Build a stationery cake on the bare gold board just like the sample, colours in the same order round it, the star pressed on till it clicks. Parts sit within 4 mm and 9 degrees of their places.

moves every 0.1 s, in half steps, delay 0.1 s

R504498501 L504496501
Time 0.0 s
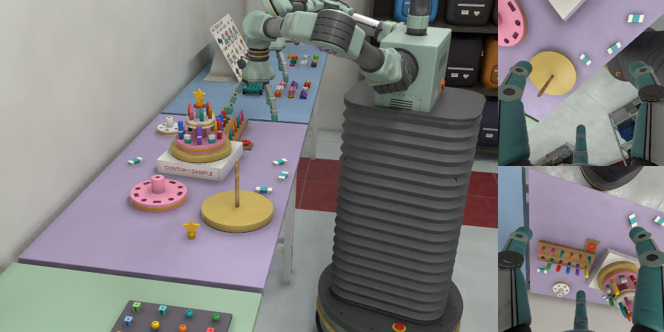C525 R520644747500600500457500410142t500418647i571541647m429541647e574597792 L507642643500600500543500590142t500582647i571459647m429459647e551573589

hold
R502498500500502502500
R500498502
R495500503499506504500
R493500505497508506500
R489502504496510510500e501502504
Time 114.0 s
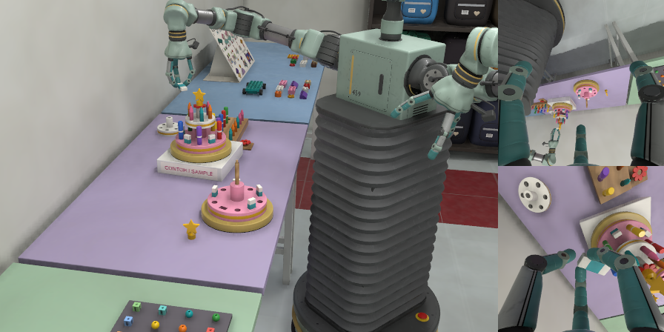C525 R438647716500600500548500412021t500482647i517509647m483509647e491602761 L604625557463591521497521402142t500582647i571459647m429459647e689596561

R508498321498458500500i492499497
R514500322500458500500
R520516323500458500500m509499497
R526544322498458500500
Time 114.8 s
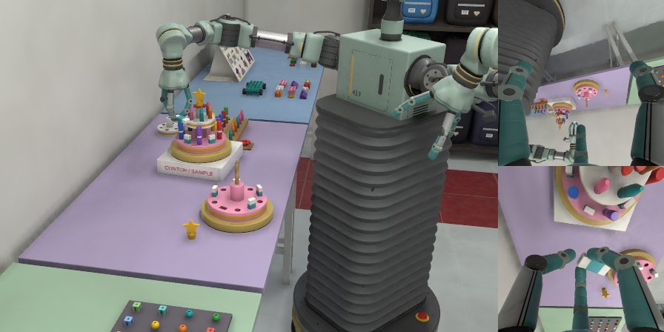C525 R444661659501600501582500443021t500482647i517509647m483509647e480608717 L604625557463591521497521402142t500582647i571459647m429459647e690596561

R552658326498460502500
R555656333498460500500i490499496
R551638356498466500500
R543608394498474502500
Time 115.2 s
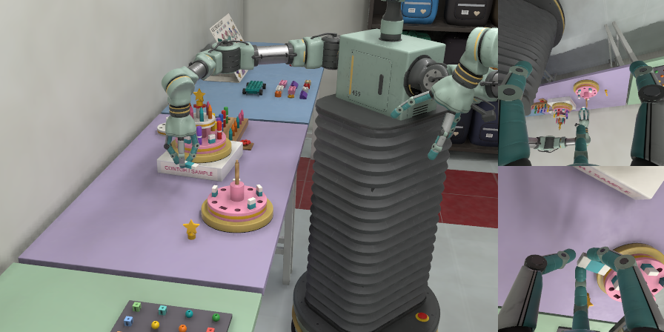C525 R453688630501600500593499465021t500482647i517509647m483509647e484623690 L604625557463591521497521402142t500582647i571459647m429459647e690596561

R527568435498484502500m510499497
R513532472i489499496m511499496
hold
hold
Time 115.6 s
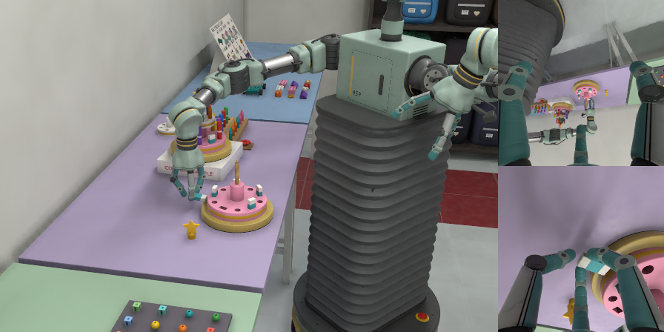C525 R457700618501600500596499474021t500482647i517509647m483509647e488629680 L604625557463590521496521402142t500582647i571459647m429459647e690596561

hold
hold
R508494501500500502500m512499496
R514490502
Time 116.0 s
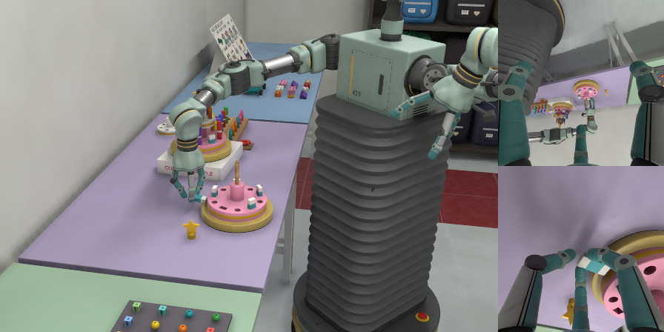C525 R457700618501600500596499474021t500482647i517509647m483509647e488629680 L604625557463590521496521402142t500582647i571459647m429459647e690596561

R516490501i488499496
R512492502500500502500m512499495
R508486501
R508476501i488498495
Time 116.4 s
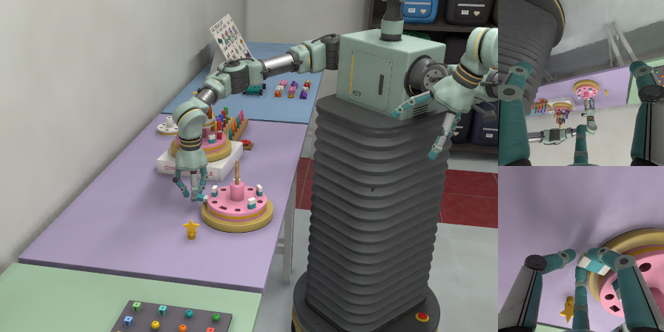C525 R459699617500600500596500474021t500482647i517509647m484509647e488628682 L604625557463590521496521402142t500582647i571459647m429459647e690596561

R512468502i487498495
R516466501
R518468499m512500495
R523470498
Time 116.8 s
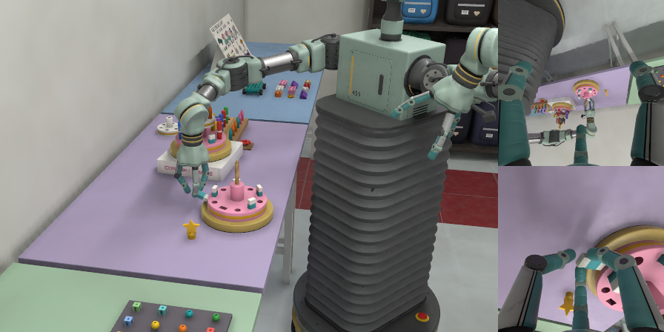C525 R461694617499600500597501474019t500482647i515508647m485509646e487625683 L604625557463590521496521402142t500582647i571459647m429459647e690596561

R525474496
R527478496
R529482495
R531486495i489500496
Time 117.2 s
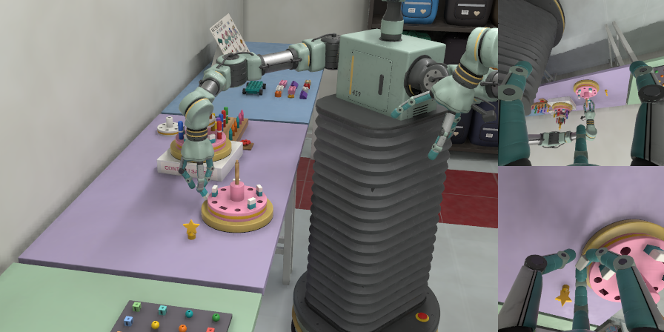C525 R465690616499600500596501474019t500482647i515508646m485509646e486623683 L604625557463590521496521402142t500582647i571459647m429459647e690596561

R527490496i489501496
R523490498
R514478500i490501496m510500496
R508462501
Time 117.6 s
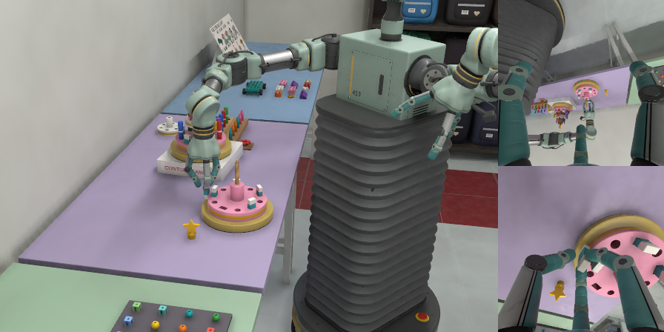C525 R469689615499600500596501474019t500482647i514508646m485510646e486622683 L604625557463590521496521402142t500582647i571459647m429459647e690596561

R502438502
R502426500500498500500
R505438495500486500500i490501496m510498497
R513460484500468500500
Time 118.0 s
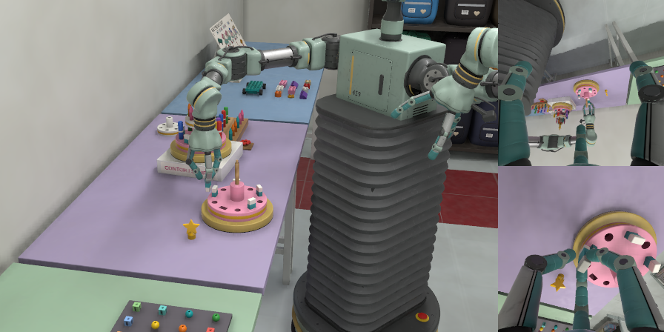C525 R470678614499600500597501475020t500482647i516509646m484510647e486615683 L604625557463590521496521402142t500582647i571459647m429459647e690596561

R521482467500438498500i490500496
R530494450500412500500m511497496
R538504439500394500500
R541514436500384500500m511497495
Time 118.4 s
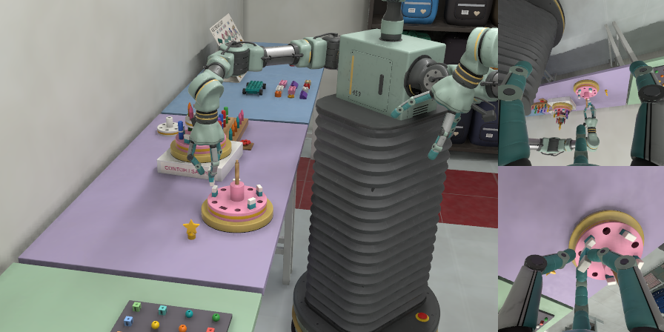C525 R474677607500600500598500519021t500482647i516510647m484510647e490613676 L604625557463591521496521402142t500582647i571459647m429459647e690596561

R541526436500384500500i489499496m511497495
R538534439500388500500i489498496m512497495
R532532452498410500500m512497495
R521522467498436500500
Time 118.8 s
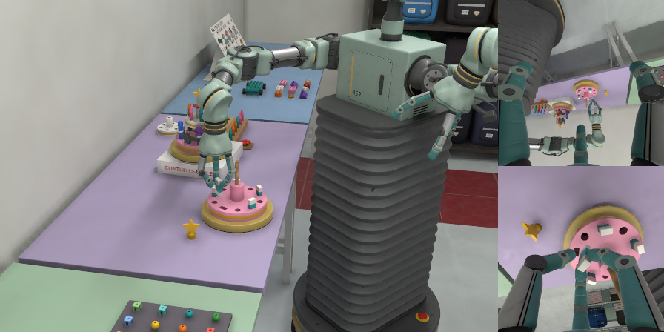C525 R480681597500600500572500569021t500482647i516510647m483509647e497615664 L604625557463590521496521402142t500582647i571459647m429459647e690596561

R513512484498464502500
hold
Ri488497495m513498494
hold
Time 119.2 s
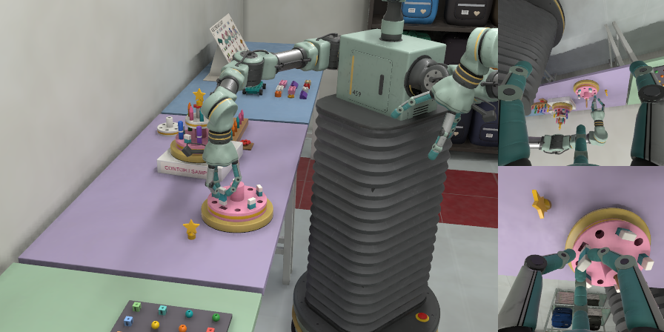C525 R482684593500600499555501584021t500482647i517510647m484509647e499616662 L604625557463591521496521402142t500582647i571459647m429459647e690596561

hold
Ri487497495
hold
R501498504496496501500
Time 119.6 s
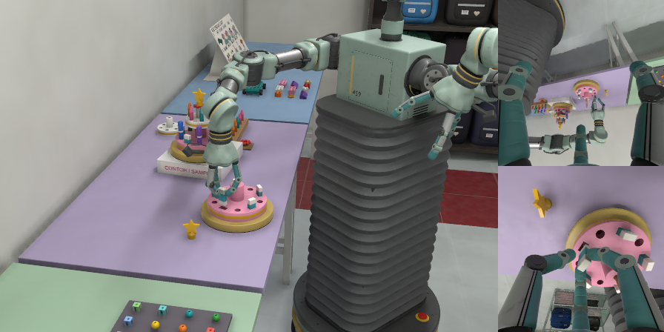C525 R482684593500600499555501584021t500482647i517509647m484508646e499616662 L604625557463590521496521402142t500582647i571459647m429459647e690596561

R501498504489492504500i486498495
R503502505487490504500
R501508504489492502500
R504516503
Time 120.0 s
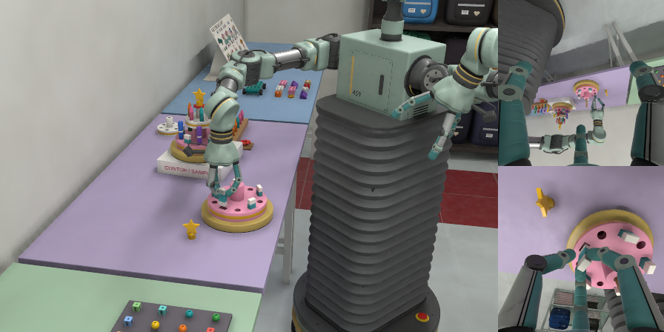C525 R482684593498600494551506586021t500482647i517509647m484508646e496617666 L604625557463590521496521402142t500582647i571459647m429459647e690596561

R502524502i485498494m513499495
R502530502
R501532504
R501526504
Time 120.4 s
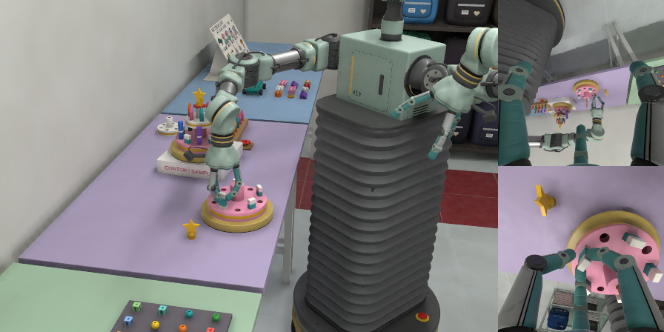C525 R482689593498600493550507586021t500482647i517509647m484509646e496620666 L604625557463590521496521402142t500582647i571459647m429459647e690596561

hold
Ri484497494
hold
hold
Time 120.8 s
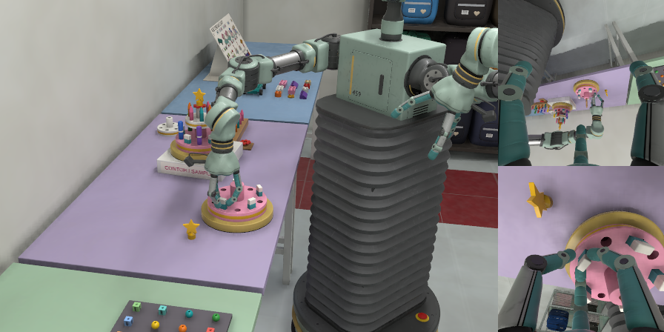C525 R482692593498600493550507586021t500482647i516509647m484509646e496621666 L604625557463590521496521402142t500582647i571459647m429459647e690596561

Rt500496500i488500494m510501496
Rt500492500i492502494m506504496
Ri493503495m505504496
Ri495503496m505503497
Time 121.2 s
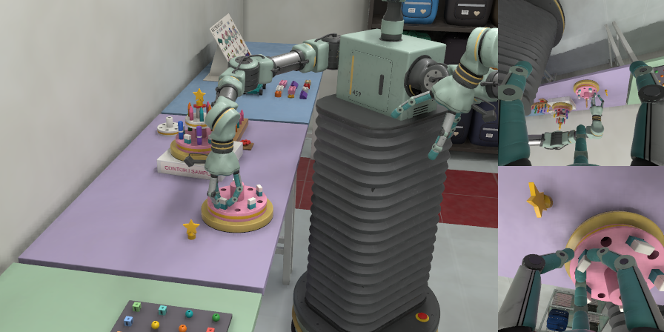C525 R482692593498600493550507586026t500477647i516511645m482511646e496621666 L604625557463590521496521402142t500582647i571459647m429459647e690596561

Ri496502497m505503497
Ri497501498m504502498
Ri498500499
Ri498500500m503501500
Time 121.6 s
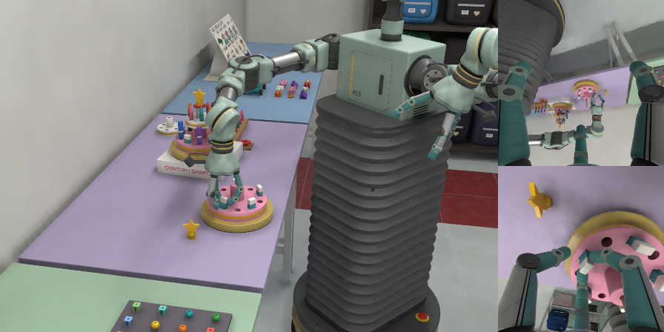C525 R482692593498600493550507586031t500474647i517514644m482513645e496621666 L604625557463590521496521402142t500582647i571459647m429459647e690596561

Ri499499500m502501500
Ri500499500m501501500
Ri501499501m500501500
Ri501499501
Ri502499501m499501501
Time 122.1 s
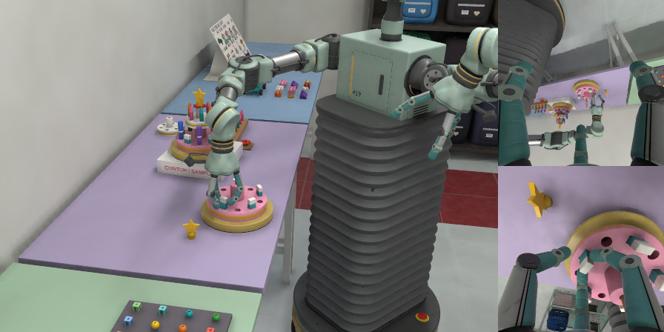C525 R482692593498600493551507586032t500474647i519513645m481514645e496621666 L604625557463590521496521402142t500582647i571459647m429459647e690596561

Rt500498500i504501501m496501501
Ri504501501m495500501
Ri504501501
hold
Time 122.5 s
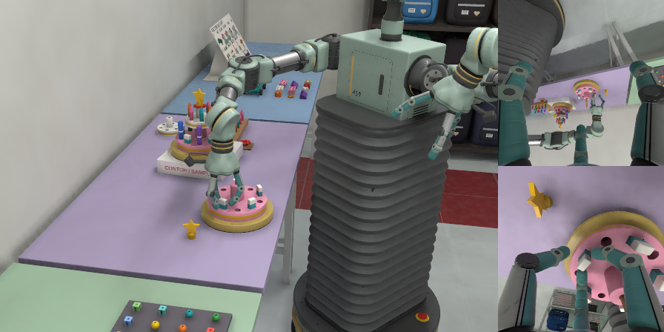C525 R482692593498600493550507586038t500473647i524513647m477514646e496621666 L604625557463590521496521402142t500582647i571459647m429459647e690596561

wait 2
R501478504
R501454504
R499412504
R501378508t500503500i497499500m503498500
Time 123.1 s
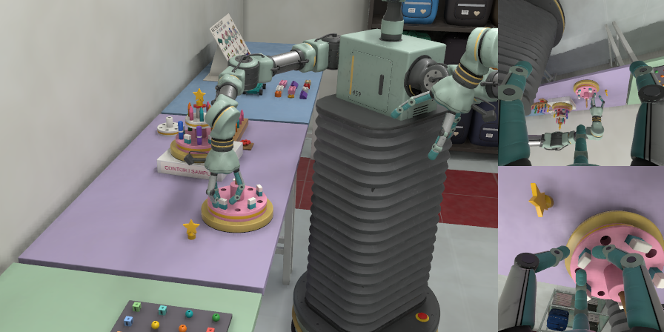C525 R482688593498600493550507586039t500473647i524513647m477514646e495618667 L604625557463590521496521402142t500582647i571459647m429459647e690596561

R503352531t500503499i496498499m502498499
R508346562t500503500i497499500m502499500
R509360607t500503499i497498499m502499499
R511384646502500498500e450426634
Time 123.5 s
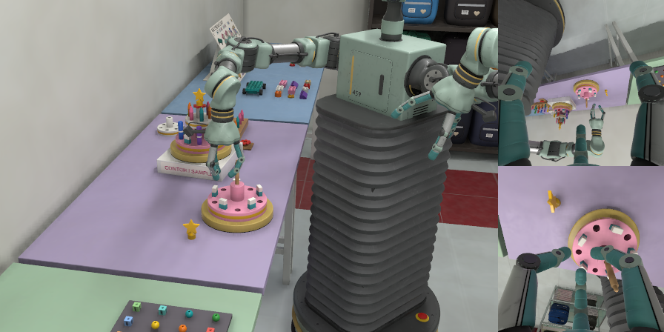C525 R482664599498600493550507586032t500476647i521512646m479512646e491601676 L604625557463590521496521402142t500582647i571459647m429459647e690596561

R509424674t500500501i501500500m500500501e446456658
R507460683504500499500t500499501
R505486687
R503496685504500499500
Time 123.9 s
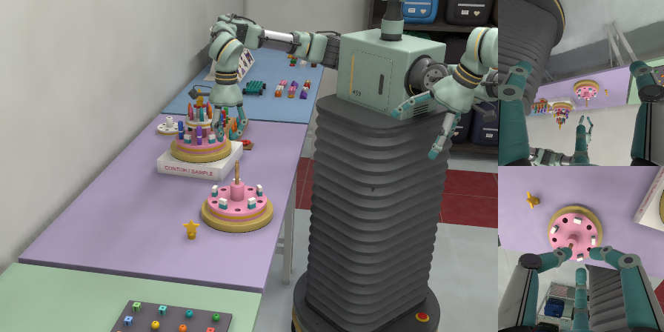C525 R484652630497600494550507586032t500476647i521512646m479512647e483595704 L604625557463590521496521402142t500582647i571459647m429459647e690596561

R499500686
R493500685505500497500
R488500687
R484500686505500497500
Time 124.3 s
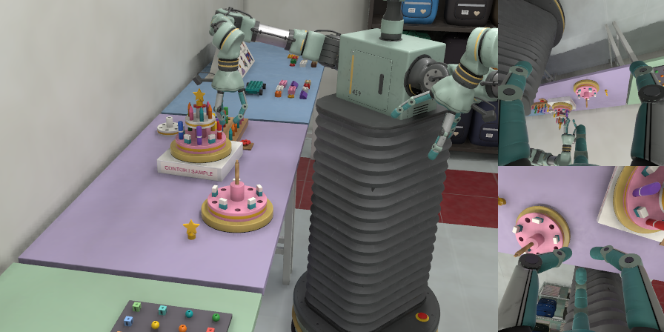C525 R483652657498600495550505586032t500476647i521512646m479512647e483596734 L604625557463590521496521402142t500582647i571459647m429459647e690596561

R480500685504500499500
R477500683
R471500682504500499500
R469502681
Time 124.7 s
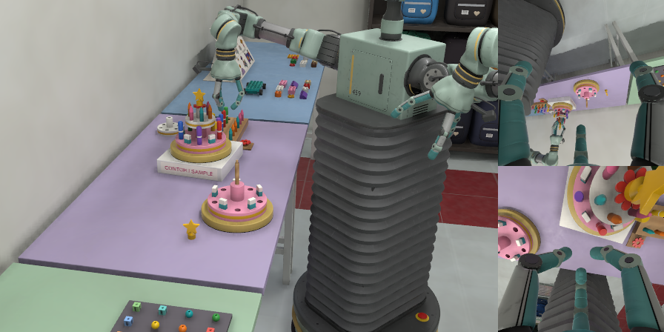C525 R480652688499600496551504586032t500476647i521512646m479512647e492601762 L604625557463590521496521402142t500582647i571459647m429459647e690596561

R463508680504500499500
R461520678
R459556670504500499500
R461592654
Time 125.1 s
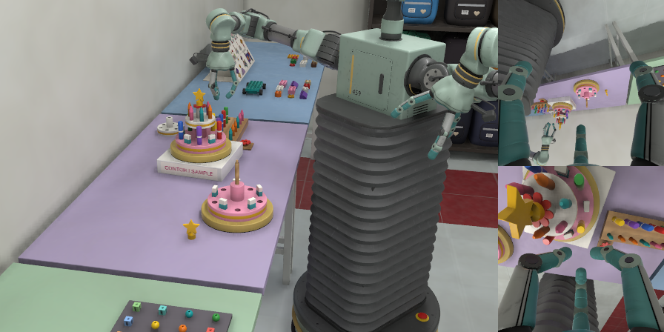C525 R474654717499600497551503586032t500476647i521512646m479512647e506611783 L604625557463590521496521402142t500582647i571459647m429459647e689596561

R469626617
R480636576504500501500
R492618537
R497586516
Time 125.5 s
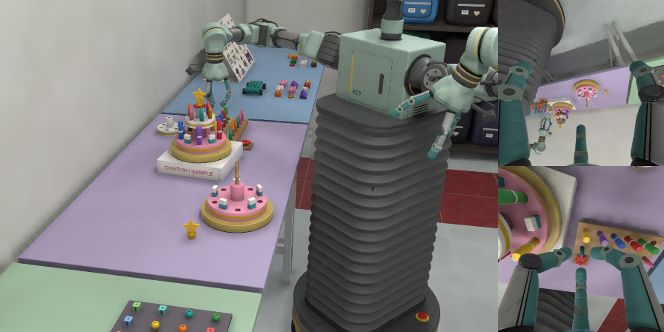C525 R469674736500600499551501586032t500476647i521512646m479512647e514619791 L604625557463591521496521402142t500582647i571459647m429459647e689596561

R501546504
R502520502
hold
hold
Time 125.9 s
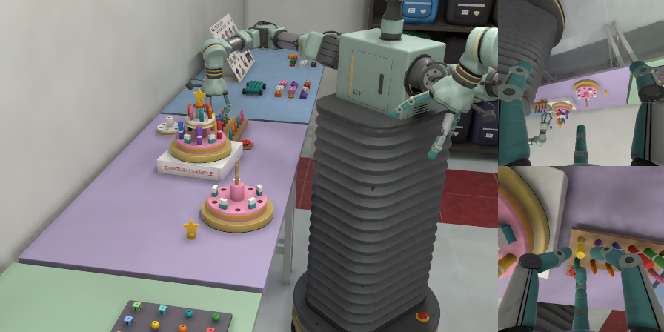C525 R469683737500600499551500586032t500476647i521512646m479512647e514620791 L604625557463591521497521402142t500582647i571459647m429459647e689596561

hold
hold
hold
R502496500
R502496498
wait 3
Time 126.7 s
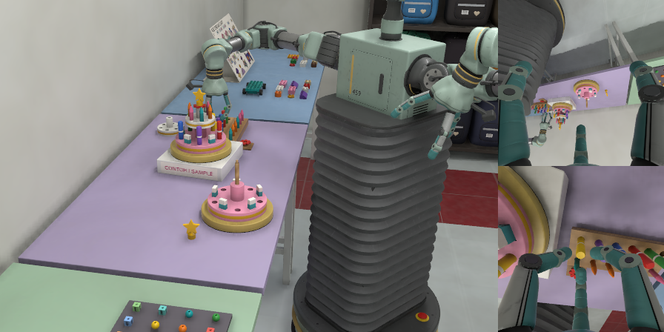C525 R469683737500600499551501586032t500476647i521512646m479512647e514620791 L604625557463591521496521402142t500582647i571459647m429459647e689596561

hold
R504512499
R504528499502500500500
R504536499
R504530501
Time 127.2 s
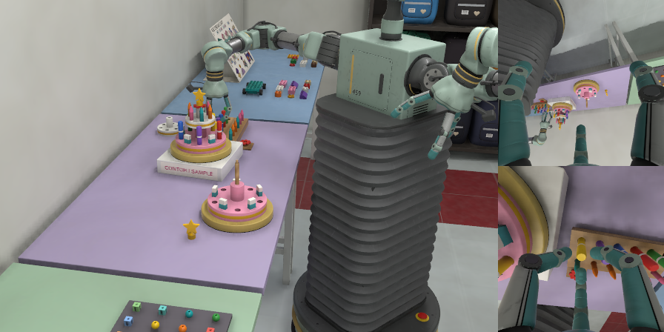C525 R469687736500600500551500586032t500476647i521512646m479512647e514620790 L604625557463591521496521402142t500582647i571459647m429459647e689596561

R502518500
hold
hold
Rt500505500i497499501m504498500
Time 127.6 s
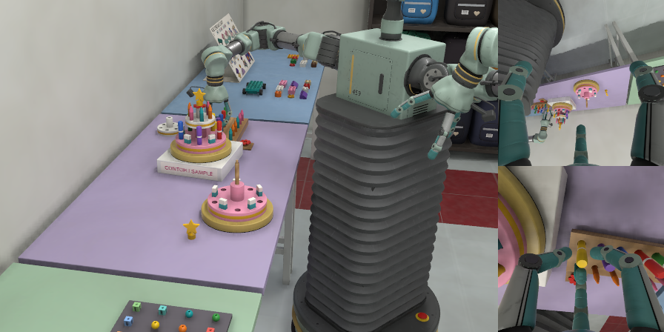C525 R469689736500600500551500586032t500476647i521512646m479512647e513620790 L604625557463591521497521402142t500582647i571459647m429459647e689596561

Rt500506500i496498501m505497500
Rt500506500i496498500m505497500
Rt500506500i494497500m505497500
Rt500506500i495497500m505497500
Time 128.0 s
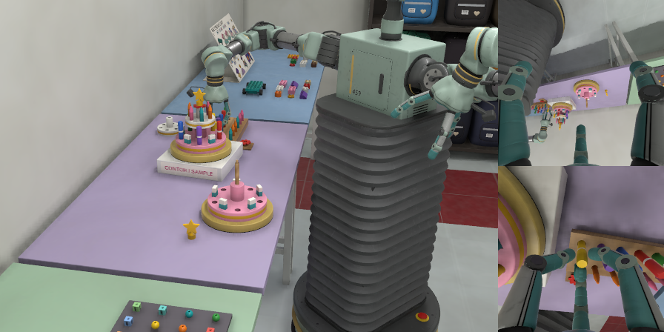C525 R469689736500600500551500586018t500485647i516509647m485509647e513620790 L604625557463591521496521402142t500582647i571459647m429459647e689596561

Rt500506500i495497500m505497500
Rt500506499i494497499m505497499
Rt500504498i494497497m505497497
R502498502t500508495i488493493m512493493
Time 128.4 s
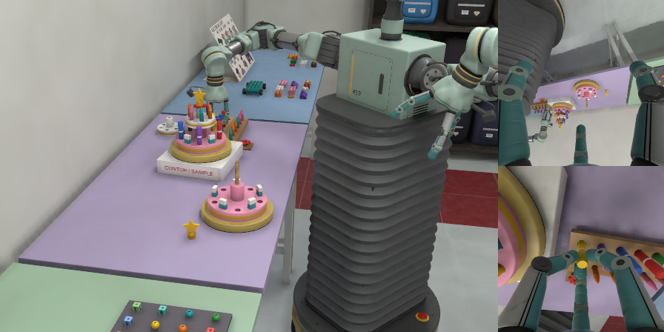C525 R469689736500600500551500586013t500487647i513508647m487508647e513620790 L604625557463591521496521402142t500582647i571459647m429459647e689596561

Rt500513492i482489488m518490488
Rt500514492i482489488m518490488
Rm518490489
hold
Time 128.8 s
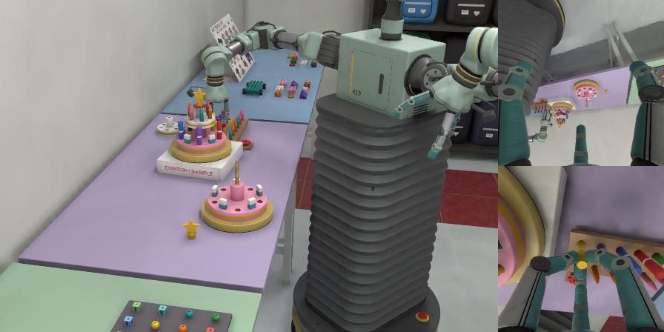C525 R469689736500600500551500586011t500488646i512508647m488507646e513620790 L604625557463591521496521402142t500582647i571459647m429459647e689596561

hold
R502482500
R502462500
R505426495
R510398485
R525384457500498500500
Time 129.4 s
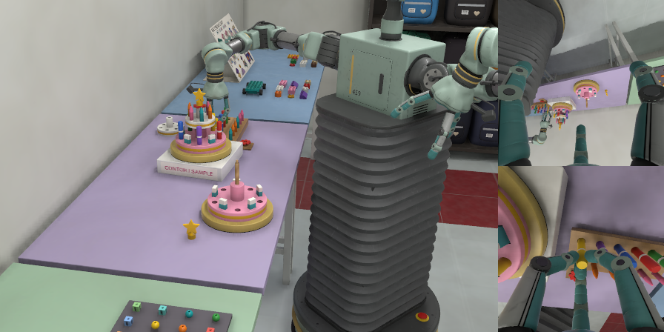C525 R469682736500600500551500586011t500488646i512508647m488507646e514619791 L604625557463591521496521402142t500582647i571459647m429459647e689596561

R543388424500494500500
R561416386500492500500
R573446360500490498500
R575474346502490498500e414446403
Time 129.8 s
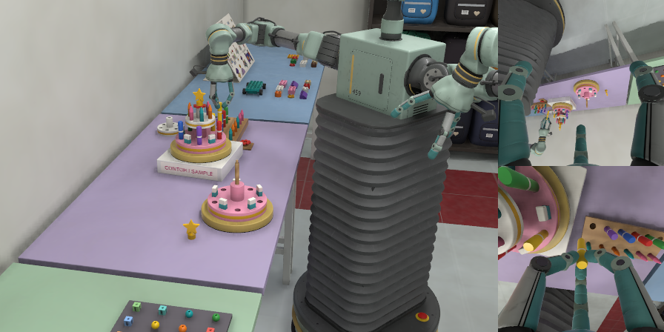C525 R478664720499600500547500588011t500488646i512508647m488507646e506614783 L604625557463591521497521402142t500582647i571459647m429459647e689596561

R572490339500488498500e410444380
R569500337500490500500
R563504334498490500500
R559512333498490500500
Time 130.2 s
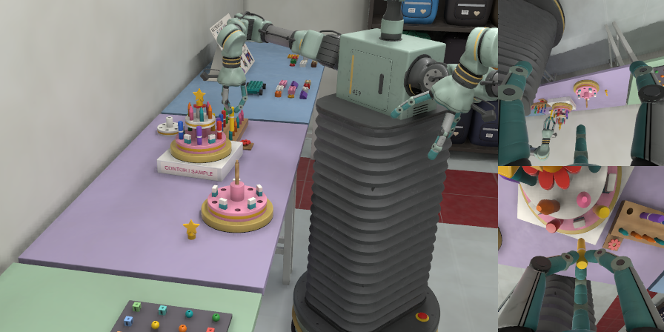C525 R488663696499600501542499591011t500488646i512508647m488507646e491605762 L604625557463591521497521402142t500582647i571459647m429459647e689596561

R553518330498488498500
R548526329498488498500
R542530326498488500500
R534534325498490500500
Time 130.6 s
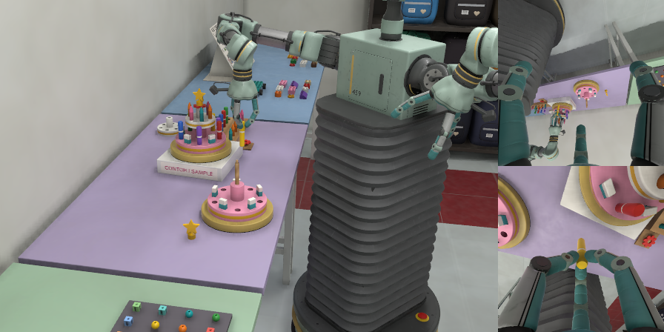C525 R497667663500600502535498594011t500488646i512508647m488507646e481604731 L604625557463591521497521402142t500582647i571459647m429459647e689596561

R530534327498490500500
R523530330498490500500i483488489m518491489
R517524341496490501500
R510516374496492501500
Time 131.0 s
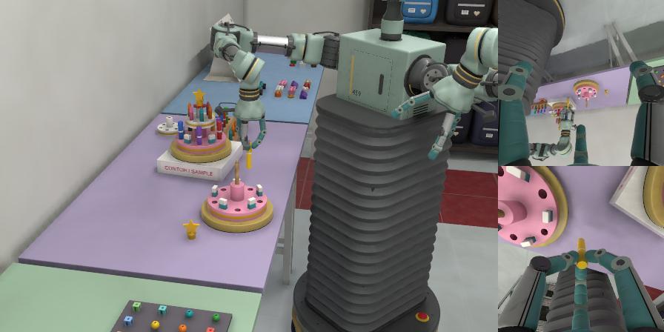C525 R501673634500600502530498595011t500488646i512508647m488507646e482607701 L604625557463591521497521402142t500582647i571459647m429459647e690596561

R506508412498494502500
R501504454
hold
hold
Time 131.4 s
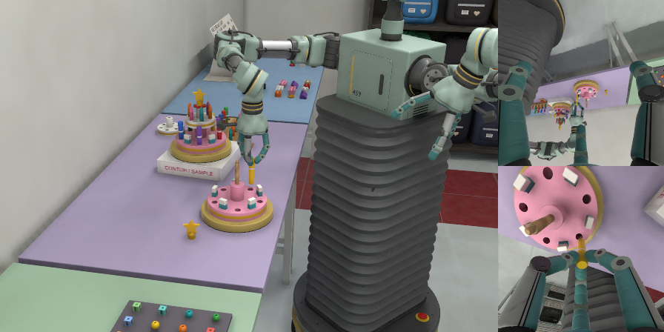C525 R502674622499600502527499596011t500488646i512508647m488507646e484607690 L604625557463590521496521402142t500582647i571459647m429459647e690596561

hold
R499496504498500500500
R500496502
R499500504
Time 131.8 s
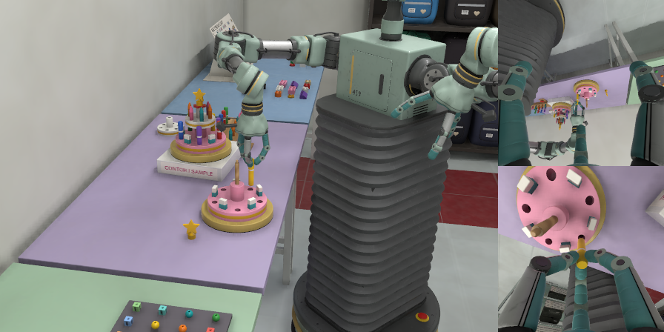C525 R502674622499600501527499596011t500488646i512508647m488507646e484607690 L604625557463590521496521402142t500582647i571459647m429459647e690596561

R497508504
R495514505
R495518503
R497522504
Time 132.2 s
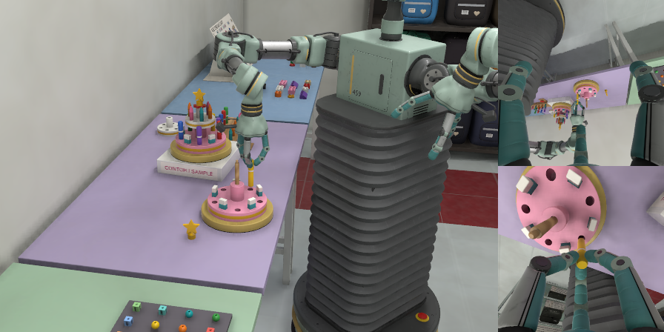C525 R501676623500600501527500596011t500488646i512508647m488507646e484609690 L604625557463590521496521402142t500582647i571459647m429459647e690596561

R502528502
R502530502
R502532502
R500524502498500502500
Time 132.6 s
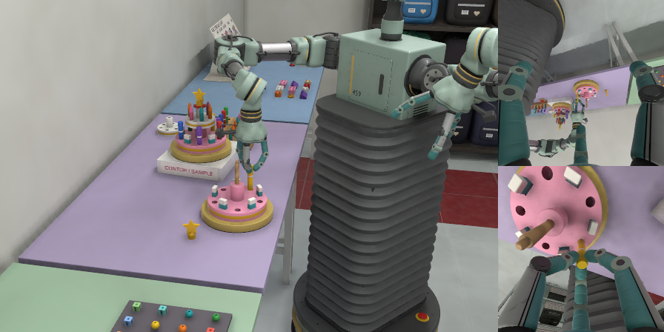C525 R501681622500600501527499596011t500488646i512508647m488507646e484612690 L604625557463590521496521402142t500582647i571459647m429459647e690596561

hold
R501504504
hold
hold
